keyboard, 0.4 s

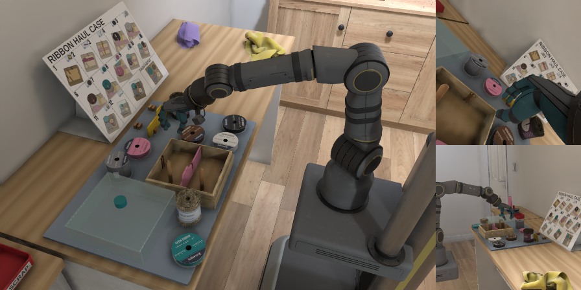R -119 628 756, -11 99 7, -91 -13 39, 24, tips 12 21 105, 20 57 105, 6 57 105. Base. Camera 749, 0 67 74, 100 0 0

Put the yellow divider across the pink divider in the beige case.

> a39 f5 w77 k1 q1 l1 x1
